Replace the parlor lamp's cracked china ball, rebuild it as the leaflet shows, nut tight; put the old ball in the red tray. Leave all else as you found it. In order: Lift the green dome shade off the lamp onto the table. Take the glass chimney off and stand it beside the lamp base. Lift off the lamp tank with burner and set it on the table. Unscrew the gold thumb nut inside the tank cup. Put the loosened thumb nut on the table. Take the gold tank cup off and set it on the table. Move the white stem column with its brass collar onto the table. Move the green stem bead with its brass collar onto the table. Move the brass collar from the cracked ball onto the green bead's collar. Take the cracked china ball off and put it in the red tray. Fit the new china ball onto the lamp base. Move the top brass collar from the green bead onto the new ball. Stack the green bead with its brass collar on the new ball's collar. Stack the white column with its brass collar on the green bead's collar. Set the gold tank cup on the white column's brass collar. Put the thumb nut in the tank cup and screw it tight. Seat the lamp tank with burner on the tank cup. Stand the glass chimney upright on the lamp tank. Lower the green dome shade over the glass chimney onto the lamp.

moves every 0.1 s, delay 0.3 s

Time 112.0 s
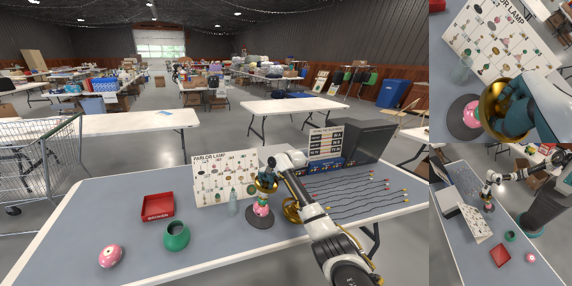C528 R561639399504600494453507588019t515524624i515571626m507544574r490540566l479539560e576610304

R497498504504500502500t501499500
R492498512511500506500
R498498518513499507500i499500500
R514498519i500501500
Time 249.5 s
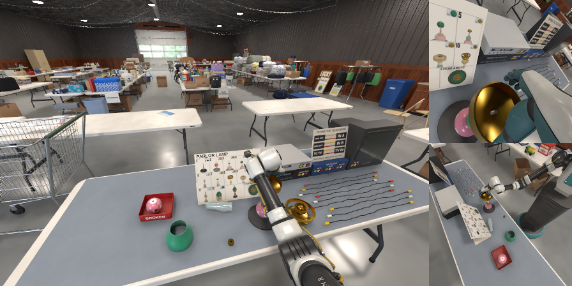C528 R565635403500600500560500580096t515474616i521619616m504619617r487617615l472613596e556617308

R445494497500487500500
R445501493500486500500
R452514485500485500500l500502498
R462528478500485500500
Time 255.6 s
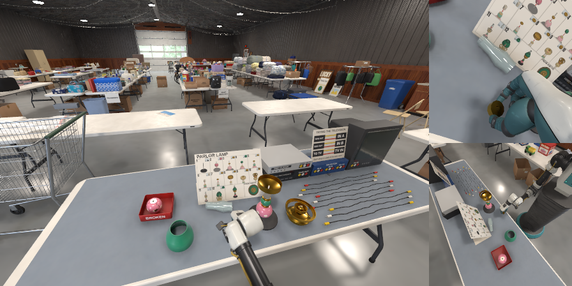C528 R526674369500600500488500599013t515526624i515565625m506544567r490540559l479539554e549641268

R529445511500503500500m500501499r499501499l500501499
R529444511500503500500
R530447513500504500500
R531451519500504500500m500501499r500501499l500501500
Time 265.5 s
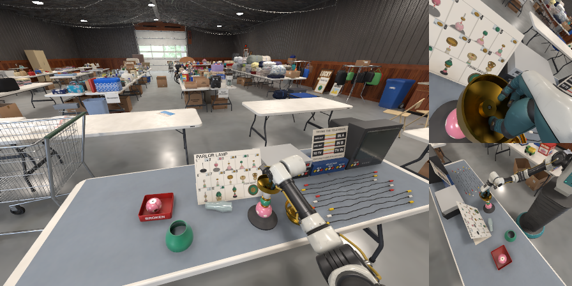C528 R569640404500600506503494600020t514522624i515571626m506544574r490540566l479539559e576615300

R528498493495500500500
R527498505506500499500
R513499513514500499500
R487498513513500500500
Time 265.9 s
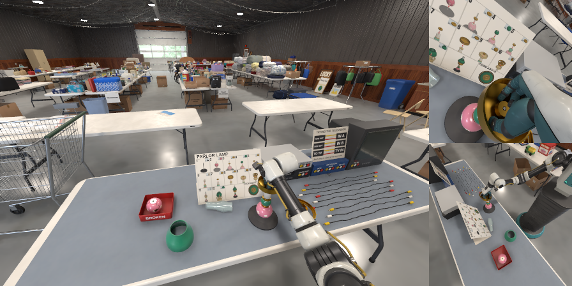C528 R563640400500600495504505600019t515523624i515571626m506544574r490540566l479539559e573615302

R470497505505500500500
R472498492494500500500
R486498484486500500500
R512499485487501500500
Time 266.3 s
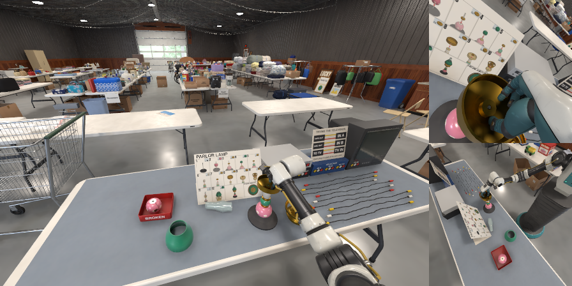C528 R570640403500600504503496600019t515523624i515571626m506544574r490540566l479539559e576615299

R528498491
R526498495
R514499496
Ri500496499
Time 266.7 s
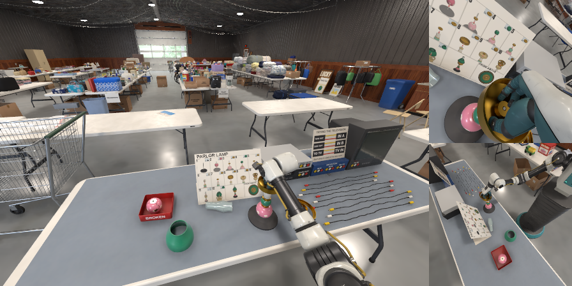C528 R563640400500600495504505600019t515523624i515571626m506544574r490540566l479539559e572615302

Rt499499500
Ri501500500
Ri500501500
hold
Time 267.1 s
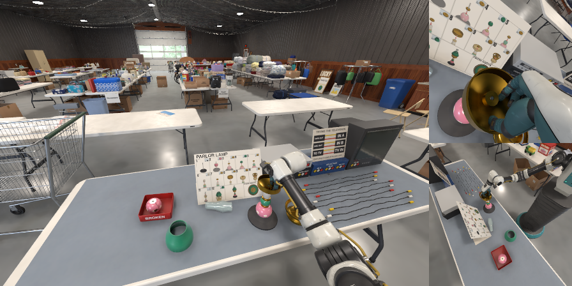C528 R570640399500600493504507600018t516524624i515571625m506544574r490540566l479539559e577613301

R500499499
R499499499t499499500
hold
Rt499499501
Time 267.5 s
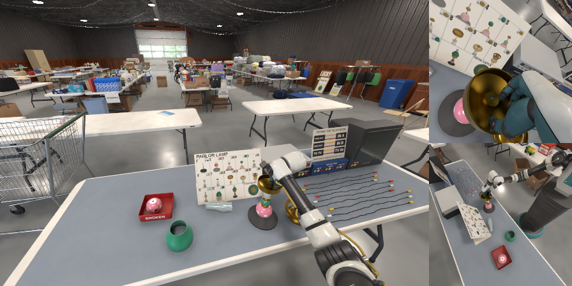C528 R570640399500600492504508600019t515523624i515571625m506544574r490540566l479539559e577613301

Rt500499501
Ri500499500
hold
R500498502503499500500
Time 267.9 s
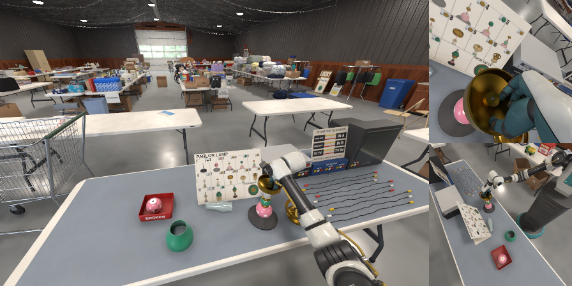C528 R570640399500600492504508600020t514523624i515571625m506544574r490540566l479539559e577613301

R500498511511499500500
R495498516515500500500
R480498512511500500500
R471497501502500500500t501500499
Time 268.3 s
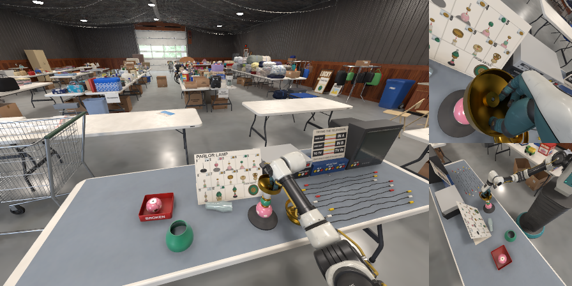C528 R570640399500600493504507600020t514523625i515571625m506544574r490540566l479539559e577613301

R476498488491500500500t504503499
R494498483486500500500t506506499
R517498486489500500500t502503500
R528498497499500500500t500501500
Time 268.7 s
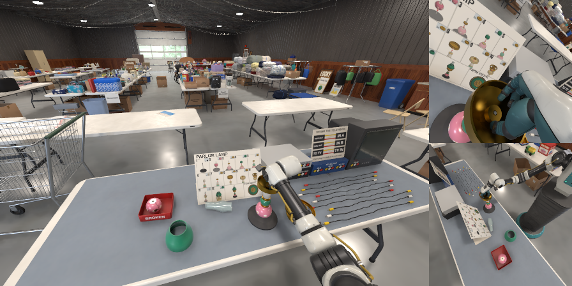C528 R565640404500600506504494600024t511518625i515570625m506544574r490540566l479539559e573616300

R524498508509500500500t499500500
R505498514514500500500t499499500
R481498511511500500500
R469498501502500500500
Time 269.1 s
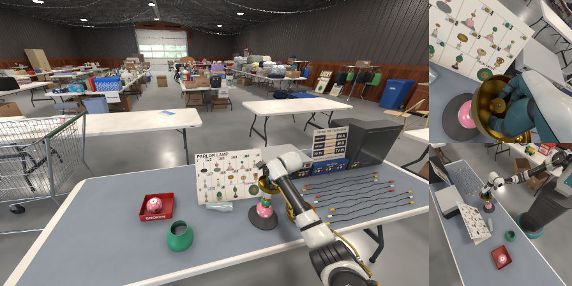C528 R568640399500600494503506600020t516524624i515574626m506544574r490540566l479539559e576614301

R475498489491500500500
R493498484486500500500t506505500
R518499487489500500500t502502500
R529499496498500500500t500501500
